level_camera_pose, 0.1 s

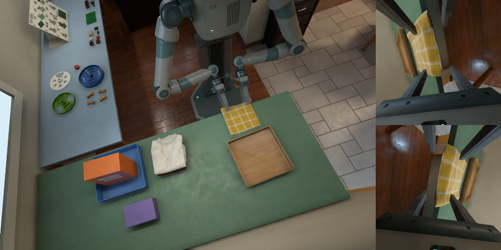R 54 1245 620, 29 61 -74, 22 -79 -57, 76. L 186 1245 658, 16 62 -77, -13 78 61, 76. Base. Camera 1244, -15 91 38, 99 16 0
R513811405529561426522421443076 L547811414516562423487578561076 B500500500

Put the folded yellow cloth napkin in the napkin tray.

R515811400529561427522421443076 L548812410515562423487578561076
